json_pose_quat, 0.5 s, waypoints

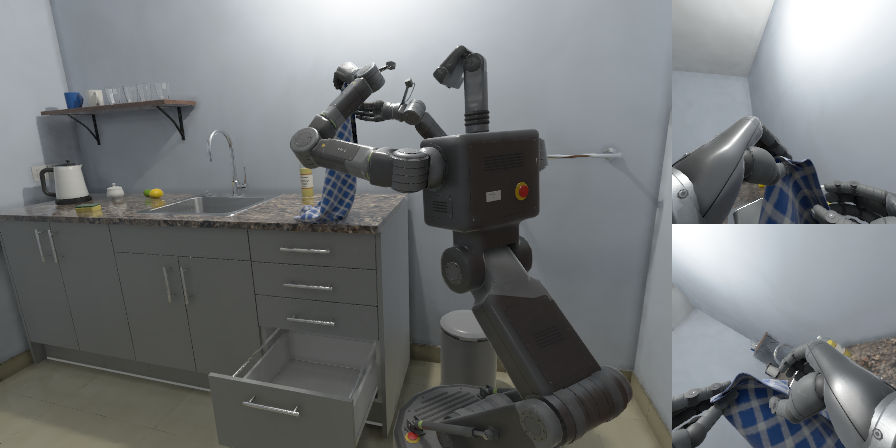R 563 74 1323, 34 93 14, 94 -34 0, 39, tips 15 20 124, 21 74 125, 4 74 126, -12 75 122, -28 77 109. L 543 123 1393, 86 -24 -44, -50 -31 -81, 0, tips 9 -38 124, 17 -50 125, 2 -51 127, -13 -47 121, -28 -49 110. Camera -811 829 1250, 88 -41 -24, -43 -90 -6
{"right": {"position": [0.563, 0.074, 1.323], "rotation": [0.433, -0.538, -0.376, -0.618], "gripper": 0.039, "thumb": [0.015, 0.020, 0.124], "index": [0.021, 0.074, 0.125], "middle": [0.004, 0.074, 0.126], "ring": [-0.012, 0.075, 0.122], "little": [-0.028, 0.077, 0.109]}, "left": {"position": [0.543, 0.123, 1.393], "rotation": [0.218, -0.650, 0.545, -0.482], "gripper": 0.000, "thumb": [0.009, -0.038, 0.124], "index": [0.017, -0.050, 0.125], "middle": [0.002, -0.051, 0.127], "ring": [-0.013, -0.047, 0.121], "little": [-0.028, -0.049, 0.110]}}

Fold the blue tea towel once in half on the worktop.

{"right": {"position": [0.567, 0.081, 1.322], "thumb": [0.015, 0.019, 0.124]}, "left": {"position": [0.543, 0.123, 1.394], "thumb": [0.017, -0.063, 0.115], "index": [0.019, -0.036, 0.120], "middle": [0.004, -0.042, 0.122], "ring": [-0.013, -0.047, 0.122], "little": [-0.028, -0.050, 0.110]}}
